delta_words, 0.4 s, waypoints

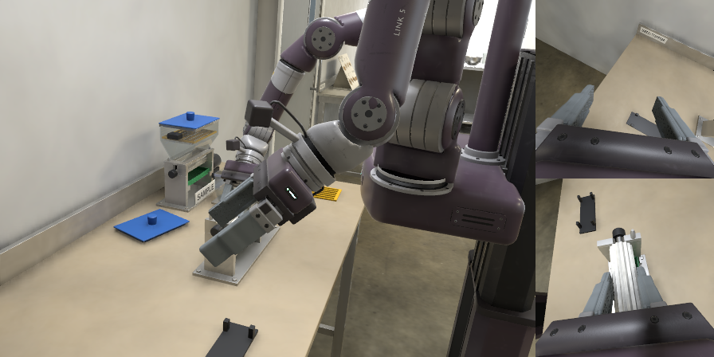R -55 442 983, -22 72 -66, -95 1 32, 39. L -45 255 510, -74 67 -2, -2 1 100, 94. Base. Camera 570, 2 34 94, 100 -6 0

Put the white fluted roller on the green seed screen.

R down 10 away 1 tipaway 0 close 39 B500500500
